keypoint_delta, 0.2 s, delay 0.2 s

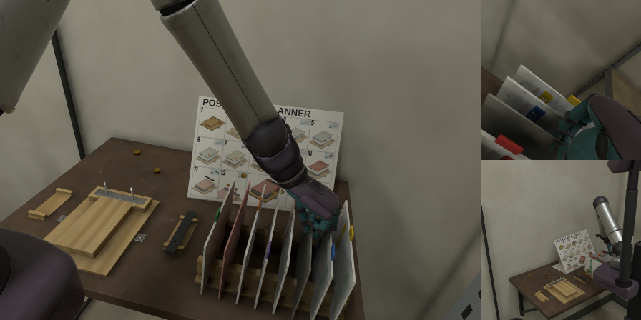R 177 437 447, 3 100 -1, 97 -3 -22, 0, tips 15 40 124, 22 52 125, 5 52 125, -10 41 58, -21 40 52. Base. Camera 592, 4 53 84, 100 -7 0

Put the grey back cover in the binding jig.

R503410499496500500505500498t503521491i498488495m500489494r499503498l500501499
